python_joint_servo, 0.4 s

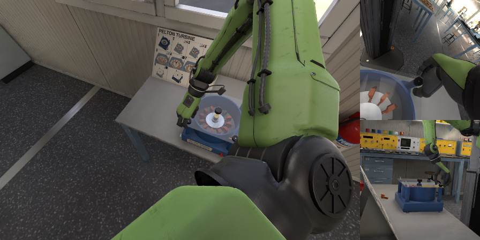R joints -60 134 107 28 42, 372 -294 175, 4 -10 -99, -18 98 -10, 40, tips 15 19 124, 24 74 125, 6 75 125, -10 41 65. Torso joints 745. Base. Head -37 57. Camera 106 -42 747, 43 -33 -84, -61 -80 0
arm.servo_j([-1.043, 2.338, 1.869, 0.493, 0.730])
arm.gripper.move(0.040)
arm.move_thumb(0.015, 0.019, 0.124)
arm.move_index(0.024, 0.074, 0.125)
arm.move_middle(0.006, 0.075, 0.125)
arm.move_ring(-0.010, 0.041, 0.065)
torso.move(0.745)
base.move(0.000, 0.000, 0.000)
head.move(-0.651, 1.001)

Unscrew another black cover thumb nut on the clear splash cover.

arm.servo_j([-1.002, 2.243, 1.934, 0.357, 0.854])
arm.move_middle(0.007, 0.075, 0.126)
arm.move_ring(-0.010, 0.041, 0.066)
torso.move(0.747)
